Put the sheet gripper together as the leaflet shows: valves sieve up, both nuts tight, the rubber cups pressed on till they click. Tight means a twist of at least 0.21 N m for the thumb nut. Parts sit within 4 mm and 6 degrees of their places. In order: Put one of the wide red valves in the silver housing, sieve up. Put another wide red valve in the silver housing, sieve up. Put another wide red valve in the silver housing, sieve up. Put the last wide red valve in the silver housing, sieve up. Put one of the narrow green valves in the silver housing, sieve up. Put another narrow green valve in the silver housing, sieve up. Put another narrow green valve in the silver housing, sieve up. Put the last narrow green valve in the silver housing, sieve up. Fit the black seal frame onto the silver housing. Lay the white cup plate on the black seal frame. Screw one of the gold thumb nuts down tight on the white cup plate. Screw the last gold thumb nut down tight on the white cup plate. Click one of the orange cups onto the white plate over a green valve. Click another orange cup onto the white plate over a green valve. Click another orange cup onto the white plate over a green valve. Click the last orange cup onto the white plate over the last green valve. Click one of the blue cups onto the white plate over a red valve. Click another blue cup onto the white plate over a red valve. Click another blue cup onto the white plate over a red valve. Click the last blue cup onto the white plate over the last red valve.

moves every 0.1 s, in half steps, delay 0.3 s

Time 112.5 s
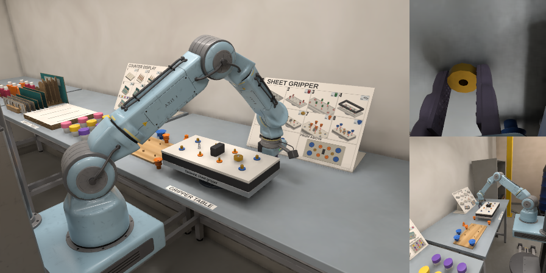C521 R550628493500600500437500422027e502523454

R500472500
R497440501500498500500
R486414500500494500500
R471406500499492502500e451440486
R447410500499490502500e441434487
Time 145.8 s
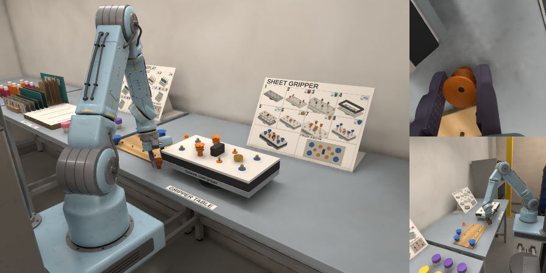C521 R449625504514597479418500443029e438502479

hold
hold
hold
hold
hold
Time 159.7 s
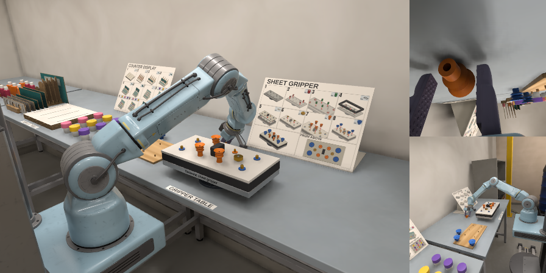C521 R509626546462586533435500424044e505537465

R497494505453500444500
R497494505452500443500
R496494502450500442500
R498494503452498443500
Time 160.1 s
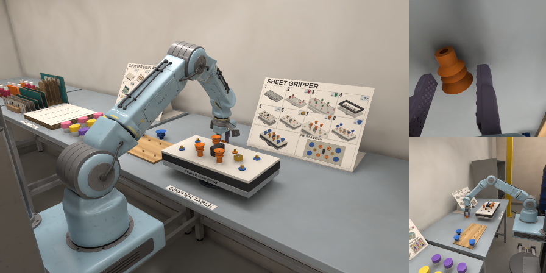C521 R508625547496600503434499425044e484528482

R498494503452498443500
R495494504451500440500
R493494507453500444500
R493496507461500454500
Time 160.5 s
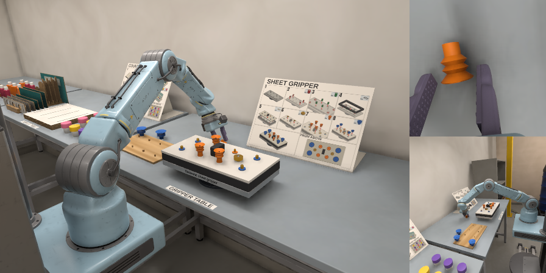C521 R508624547535588468434499424044e461534499

R494496506470500465500
R496498502485498480500
R498500499493498493500
hold
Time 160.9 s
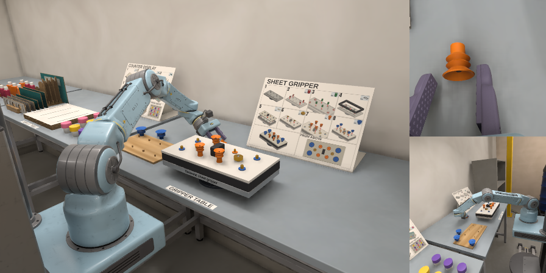C521 R506622549562556445434500425044e444552512

hold
R505510496496498495500
R510518492494496491500
R514520490
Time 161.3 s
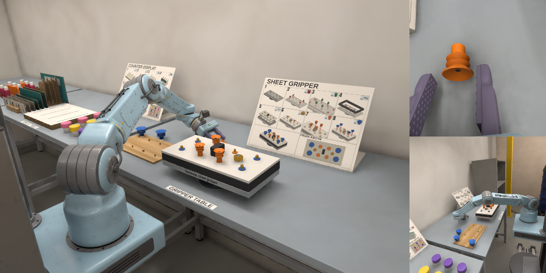C521 R506622549566550443435500424044e441557514

R515514488498500499494
R513508495
R509502504500500500478
R507500507
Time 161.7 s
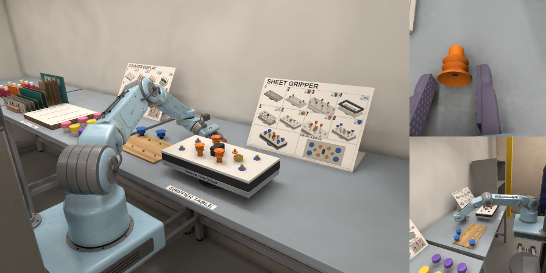C521 R508625547568545443436500423044e441560514

R506500506
R504500505
R502500504
hold
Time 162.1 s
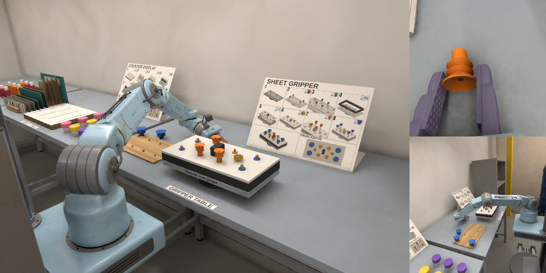C521 R510626547568545443436500423030e442561514

hold
hold
R501474498504500505495
R500448493509502511500
R502440472522504525500e502396472
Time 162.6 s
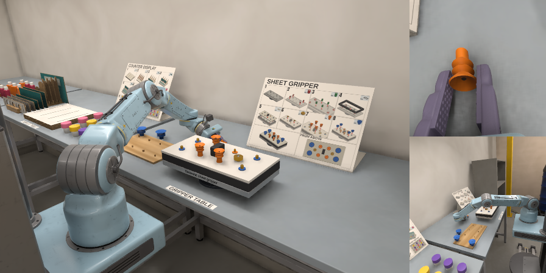C521 R511626548568545443436500423025e443562514

R504446452531506536500e507370454
R506448434536508539500e523358434
R508450421535508538500e536362418
R510452410531506536500e541372407
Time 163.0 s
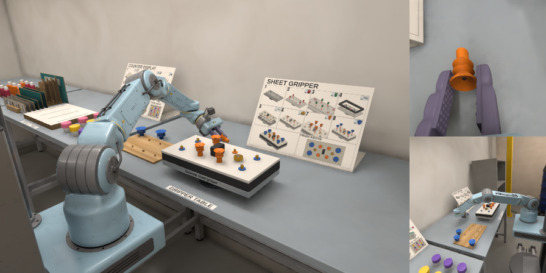C521 R511618545563556446435500424024e443549511

R509452405528506531500
R512454404529506532500
R511456406534506535500
R512456404535506534500
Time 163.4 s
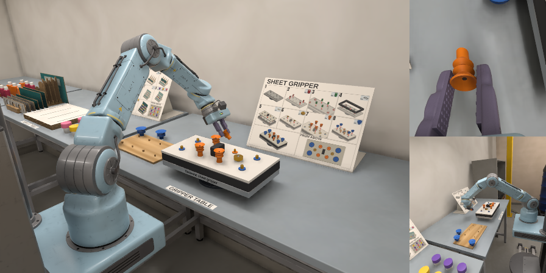C521 R512607529541583462431500427023e450520494

R512458404532506531500
R512464404532506534500e531450390
R510474407537506537500e527466407
R508488421539506539500e529480425
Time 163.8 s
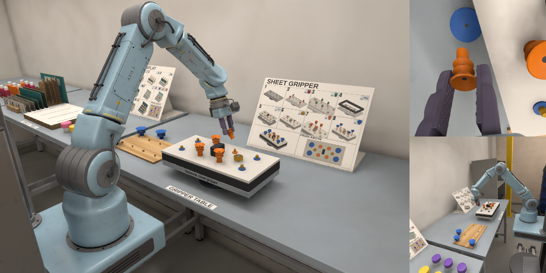C521 R514597508518597483428501431023e459500469

R506512451535506534500e543500452
R504526476526504525500
R501518491514502512500
R501504498
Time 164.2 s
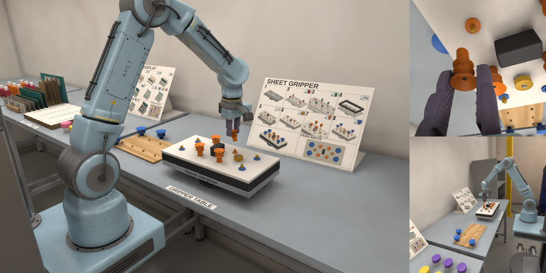C521 R515591488492599510425500434024e465492448

R500500500502500501490
R502502501499500502490
R500500500500500500490
R499500502500500500490
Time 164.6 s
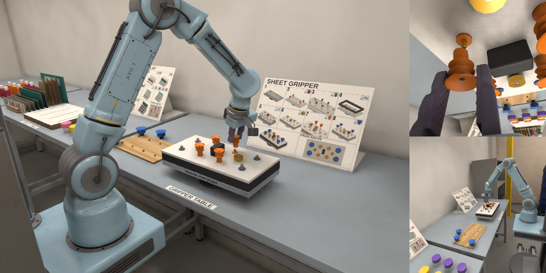C521 R516595485482596522423501436028e470493444

hold
hold
hold
hold
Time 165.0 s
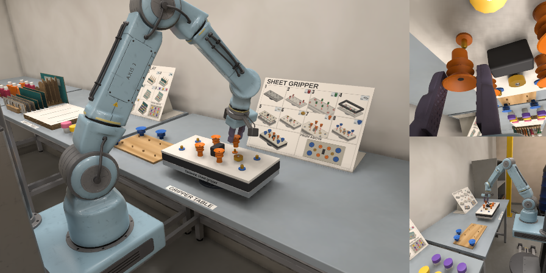C521 R516595485482596522423500436031e470493444

R497502498495500504500
R492504497492500509500
R496504499
R498506499
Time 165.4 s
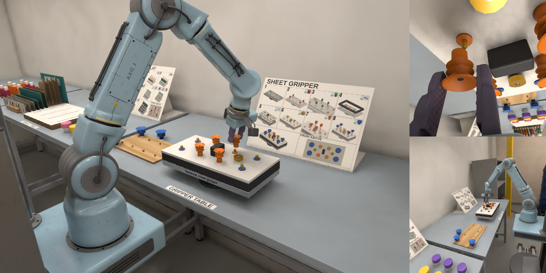C521 R516595485481596522423500436031e471493445

R501510498
R500516500
R500518500
R500520500
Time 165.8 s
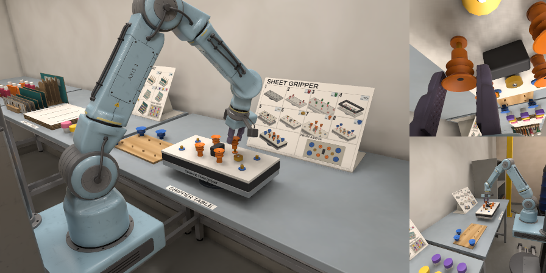C521 R515596485478596519423495436031e472494446

R500518500
R500522500
R499522502
hold
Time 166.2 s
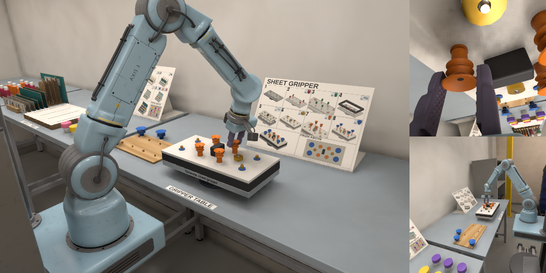C521 R515599485478596519423495436031e473495447

R499510502
R499498502
R499496502
hold
hold
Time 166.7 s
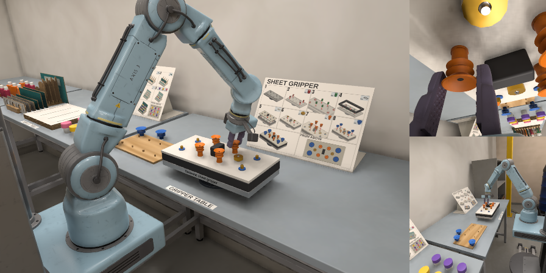C521 R515599485478596520423496436031e473495446

R499498502499500502513
hold
R495500497
R492496494498500499500
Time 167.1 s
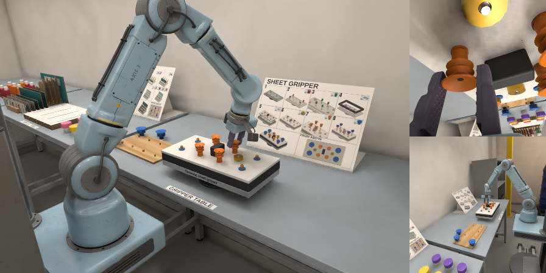C521 R515599485478596519423495436032e473495446

R495476497496508495500
R501460503492520494514
R507466514481538492500
R511482529472556488500
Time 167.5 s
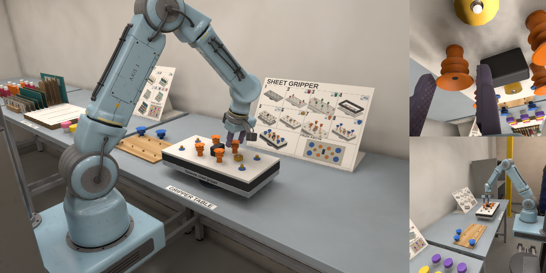C521 R514598484478596518423494437045e472495446

R512496542467564488500
R514506551466566486500e474528584
R516518559464568493500e485548604
R513528569461570497500
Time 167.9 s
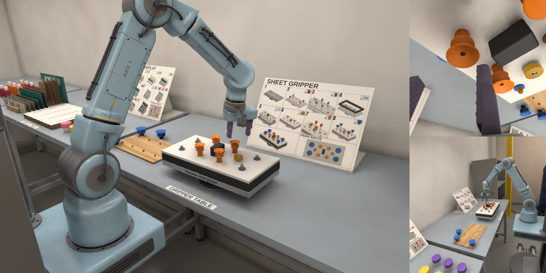C521 R516592489489599508406493466059e465492450

R513536567460572502500
R510538557461570507500
R506544548462570513500
R504554544465570515500
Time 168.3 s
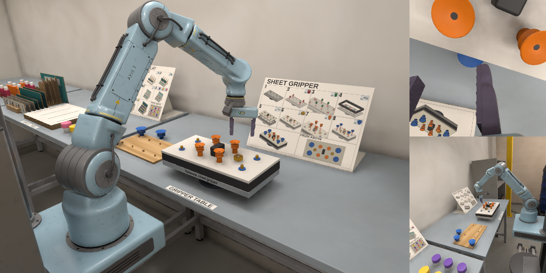C521 R519596502492598484402495519059e462502471

R502558533473560515500
R500556517480546515500
R498540506488528511500
R499518502
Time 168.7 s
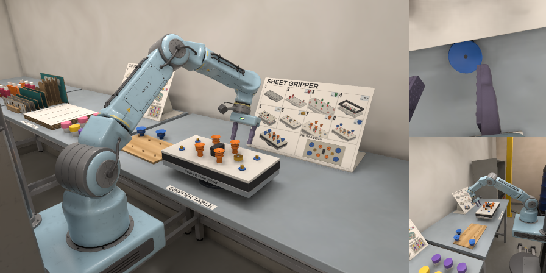C521 R520606512470590468426499567059e471524488

hold
hold
R500502500
R498514499
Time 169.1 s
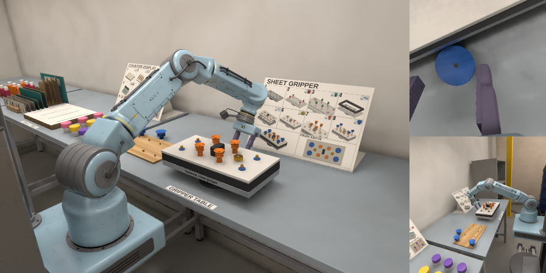C521 R520613514459585467438500579059e477536492

R498528496
R496534492
R491532489
R489530488
R489526488500500500496e489506509
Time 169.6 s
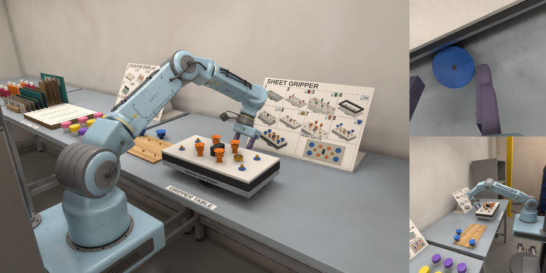C521 R520616513459585467438500578059e478537492

R494516491
R502504494500500500477
R506498494
R506500494
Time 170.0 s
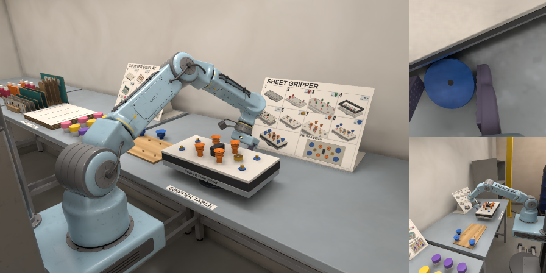C521 R518622511459585467438500578056e476538494

R503500495
R503500495
hold
R501500498
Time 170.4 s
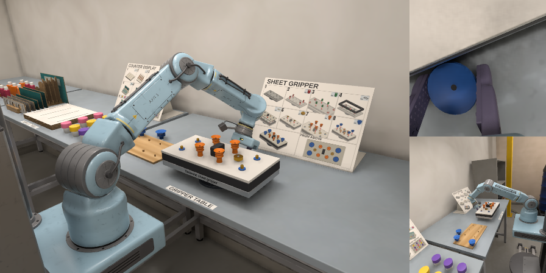C521 R518623509459585467438500578045e477538494

hold
hold
R513486513500500500495
R522468525
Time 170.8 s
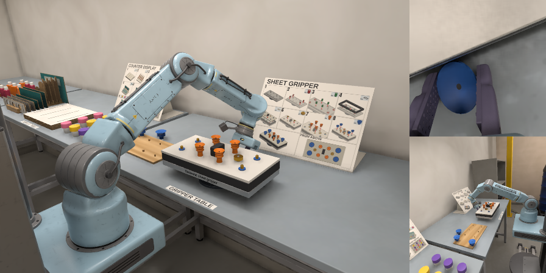C521 R519623509459585467438500578037e477538493

R516442516
R506420499
R505408482
R508414467
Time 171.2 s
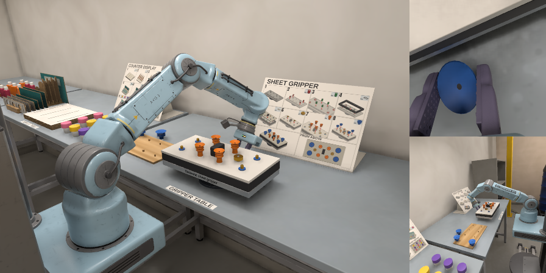C521 R521619511459585467438500578036e479539493

R513426446
R517444429
R522464418500500500500e499458466
R523480409e502466468
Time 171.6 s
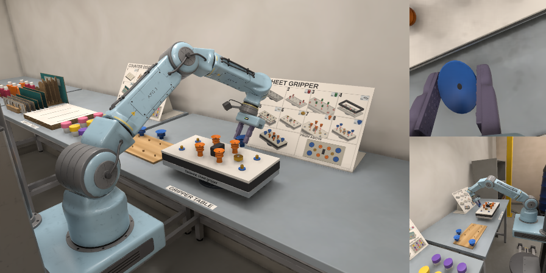C521 R523601508459585468438500578036e477529487

R521492408
R522500411
R518512435
R510522461
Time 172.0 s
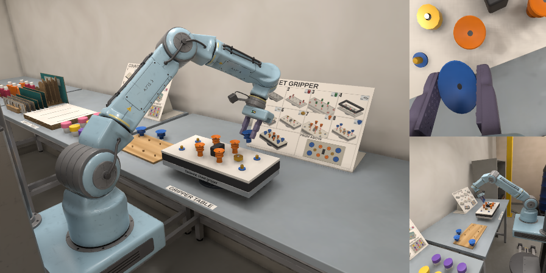C521 R527593491459585468438500579036e477519479

R504518483
hold
hold
hold
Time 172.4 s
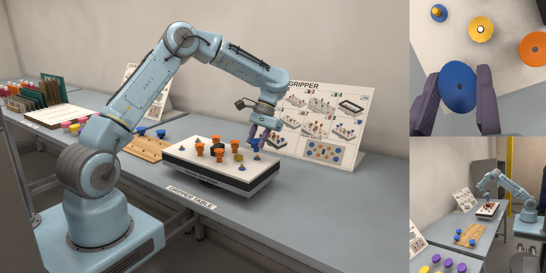C521 R530595476459585468438500579036e480516474

hold
R501502498502500504500
R504504498506500509500
R504506498504500508500
R500506500
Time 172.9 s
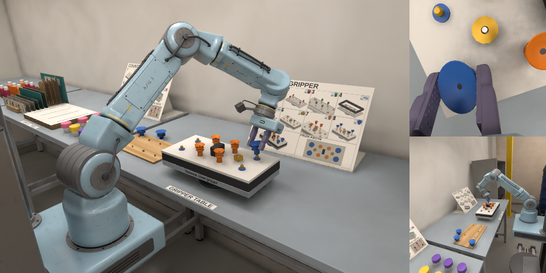C521 R530595476459585468438500579036e480516474

R496506502
R498504503
R498504503
R497504505
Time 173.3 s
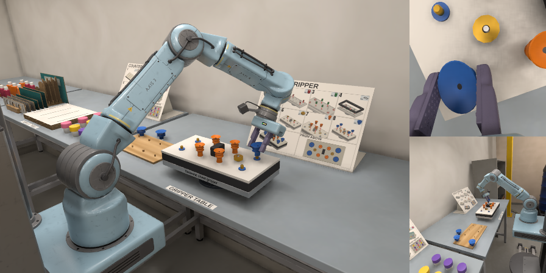C521 R531597475455584470438495578036e483517473

R499506502
R500508500
R500510500
R499512502
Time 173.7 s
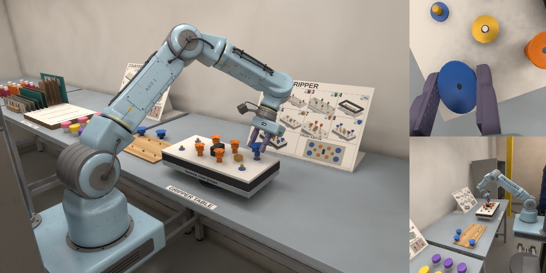C521 R531597475456584469438496579036e482518473

hold
R500510500500500500490
R501510498500500500490
R502504497500500500490
hold
